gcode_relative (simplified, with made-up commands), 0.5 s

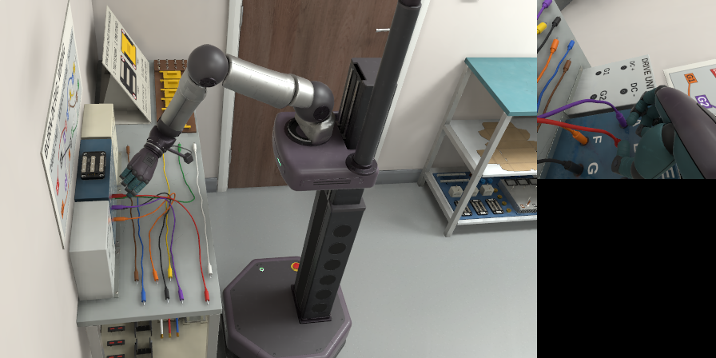R 588 58 148, 65 18 -74, 8 95 30, 11, tips 17 28 107, 17 65 108, 6 43 74, -10 40 66, -22 39 59. Base. Camera 494 1208 1295, -20 -70 -68, -98 17 11

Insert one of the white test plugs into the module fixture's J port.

G91 G1 X-58.1 Y43.1 Z4.8 A7.1 B13.5 C-12.0 S10.9
M100 (base) -0.3 0.0 0.0
